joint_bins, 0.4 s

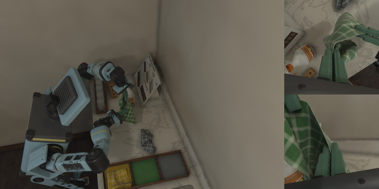R joints 144 27 -113 126 7 -65 -66, 542 8 290, 89 46 0, 46 -89 0, 2. L joints 155 8 -99 57 -66 103 -9, 553 66 377, 22 6 -97, -83 -52 -22, 2. Torso joints 424. Base. Camera 432 -929 1396, 16 68 -71, 98 -22 1

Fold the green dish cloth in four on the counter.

127 129 127 128 125 129 129 13 128 128 128 128 128 128 128 0 128 128 128 128
